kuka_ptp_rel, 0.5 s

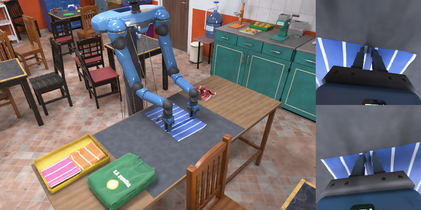R joints -6 21 71 0 -92 -81, 560 -166 814, 0 1 -100, -100 6 0, 25. L joints -14 27 62 0 -89 -79, 577 88 814, 1 0 -100, 100 -6 1, 26. Torso joints 721. Base. Camera 1600 -1104 1981, -64 52 -56, 65 76 -3

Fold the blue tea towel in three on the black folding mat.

R: PTP_REL {A1 0.03, A2 -0.15, A3 0.43, A4 -0.03, A5 -0.19, A6 -0.03}
R: GRIP(17.8)
L: PTP_REL {A1 -0.07, A2 -0.11, A3 0.21, A4 0.02, A5 -0.04, A6 0.06}
L: GRIP(19.2)
